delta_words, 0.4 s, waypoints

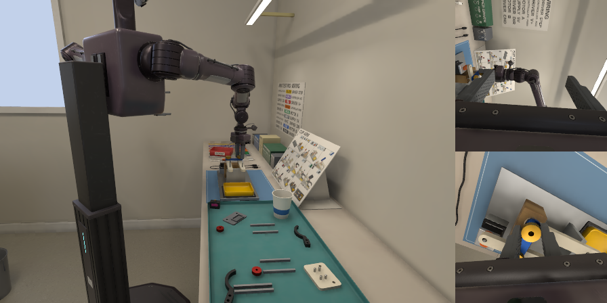R 70 362 1270, 0 100 0, 60 0 -80, 28. L -335 108 1447, 100 0 4, 0 -100 0, 110. Base. Camera 1349, 0 26 97, 100 -2 0

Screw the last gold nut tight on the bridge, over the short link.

R right 1 near 1 cw 53 close 6 L right 0 B500500500
